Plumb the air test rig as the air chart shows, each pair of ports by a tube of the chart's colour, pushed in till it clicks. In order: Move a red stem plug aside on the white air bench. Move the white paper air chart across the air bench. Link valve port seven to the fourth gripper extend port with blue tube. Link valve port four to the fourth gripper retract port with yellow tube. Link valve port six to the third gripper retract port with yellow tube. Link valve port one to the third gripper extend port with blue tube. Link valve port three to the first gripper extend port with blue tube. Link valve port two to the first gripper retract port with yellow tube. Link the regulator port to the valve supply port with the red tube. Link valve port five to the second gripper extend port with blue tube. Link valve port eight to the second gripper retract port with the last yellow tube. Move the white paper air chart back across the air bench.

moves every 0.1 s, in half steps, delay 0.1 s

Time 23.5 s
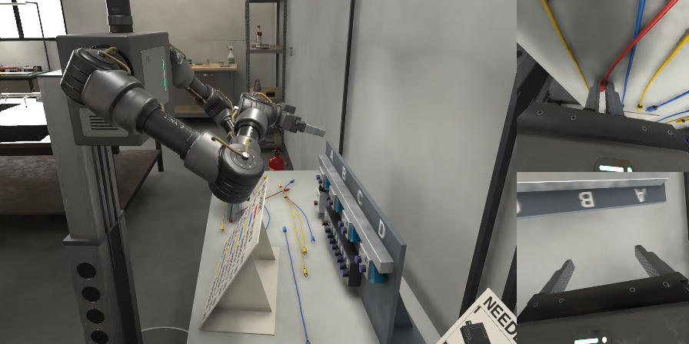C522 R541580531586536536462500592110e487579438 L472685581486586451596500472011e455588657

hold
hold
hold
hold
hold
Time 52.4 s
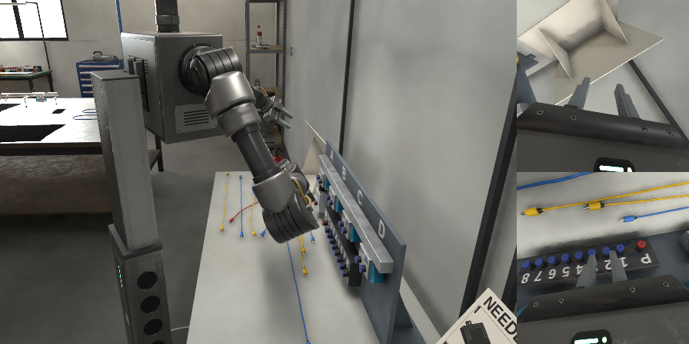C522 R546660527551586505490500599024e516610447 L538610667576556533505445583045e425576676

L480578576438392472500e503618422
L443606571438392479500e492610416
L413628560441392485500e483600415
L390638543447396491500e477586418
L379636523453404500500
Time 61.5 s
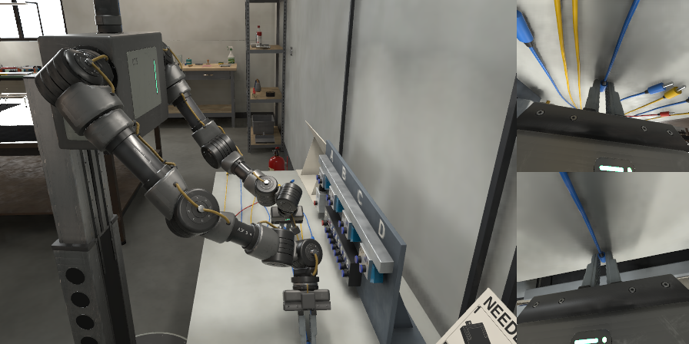C522 R529685423502578438600500503011e462604440 L523685562498586552400501496011e464611573

R499470506500498500500 L500470496
R501448510502488500500 L501454492498510498500
R501430514502478500500 L501444488498522498500
R504416518502468500500 L503440484498534496500
R506414520500464500500 L504440482498538496500
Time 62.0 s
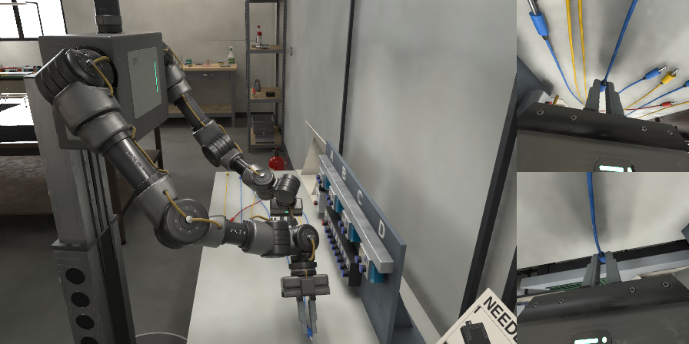C522 R529671426510579440599500516011e455606429 L524674560506586550400502509011e464612582

R506424522500460502500 L504446478498540496500
R506436526500458502500 L506452473498540496500
R504448528500458502500 L503458472498542496500
R502456528500458500500 L501460468498542496500
R500464526500458500500 L497462464498542496500
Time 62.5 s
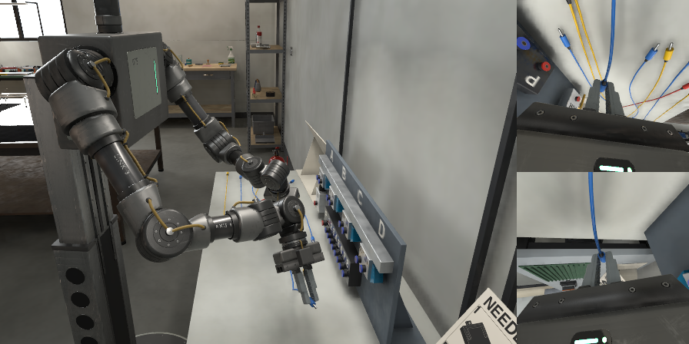C522 R530656432530579447587500549011e449607419 L524662553526587543410506543011e464611592

R496470526502458500500 L494464460495540494500
R496476526500460500500 L492466459495540494500
R496478526500460500500 L488468457496542496500
R496482522500460500500 L486470455496542496500
R496484520500458500500 L484470451496542496500
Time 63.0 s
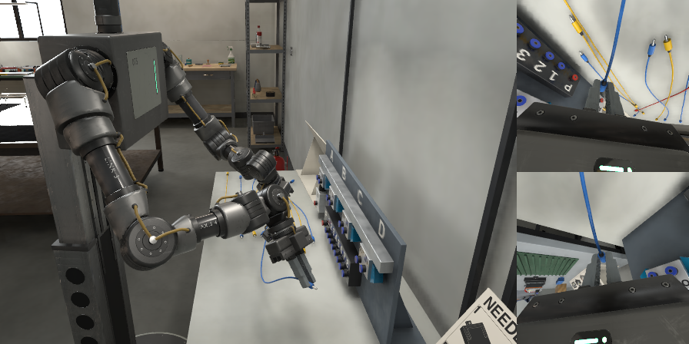C522 R529650439546580461564500576011e442608414 L522654543542586527431512571011e463612596

R494488521500458500500e478504482 L480470452498540496500
R494488519500460498500e478500482 L478470452498540496500
R493490515500460500500e476504482 L478472454496540496500
R493492515500458500500e473504484 L478472456496540496500
R495492512500460498500e474502484 L479472462495540494500
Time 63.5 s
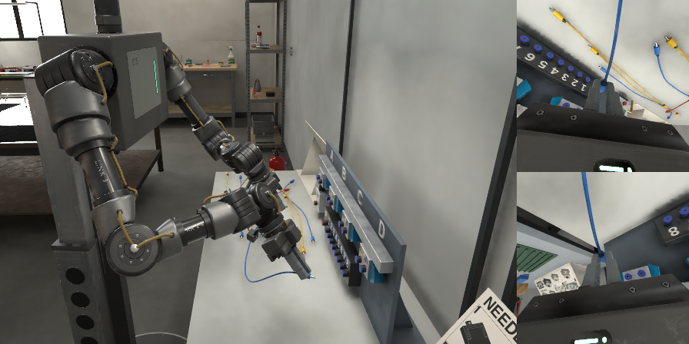C522 R528647443558579479533500594011e436609410 L517647531551585508460516590011e460613598

R495490510500462498500e479502486 L483472465495538494500
R495492510500468500500e487500491 L486478473498532496500
R497492508500476500500e493498495 L492482479498524498500
R500496504500486500500 L495492488498514498500
R500498502 L500498496
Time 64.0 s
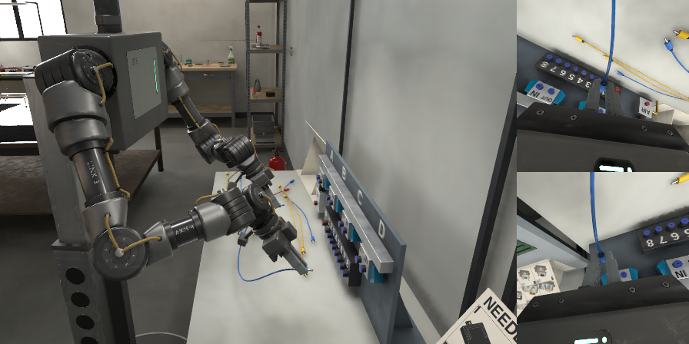C522 R527645445561579494510500600011e432609408 L514642525554584493483519597011e454616597

hold
hold
hold
hold
hold
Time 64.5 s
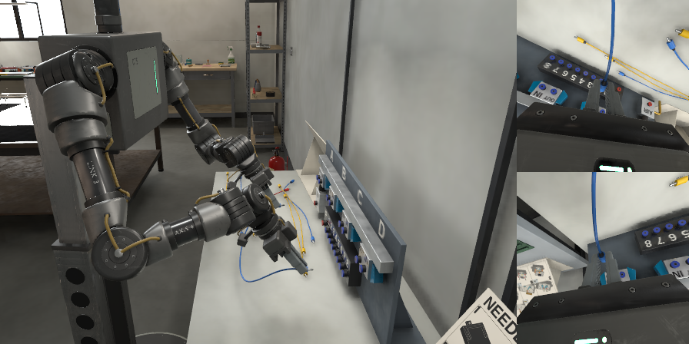C522 R527645445562579494509501600011e432609408 L514642525554584492484519597011e454616598

hold
hold
B506500496
B519500487
B535499476
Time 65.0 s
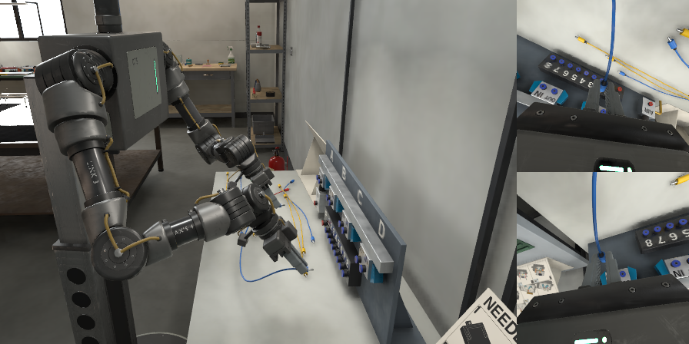C522 R528644443562578493511501599011e434609407 L516641523555583492485520597011e459616597

R510508495 L512504497 B546499469
B550498467
B547499469
B537499476
B519500487
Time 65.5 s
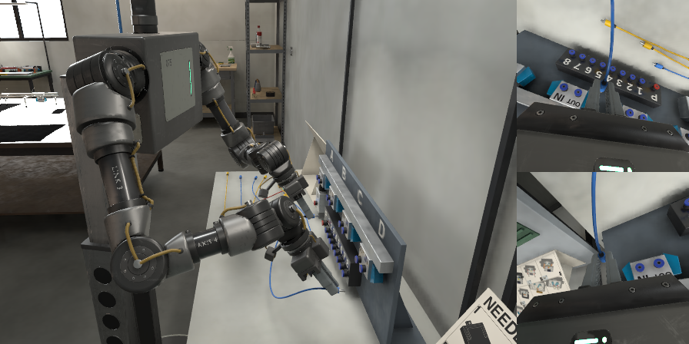C522 R545646424560579487521500598011e445609399 L542642505552584486495519598011e490616585

R491492506
hold
hold
R502500500 L502502502
L506504499
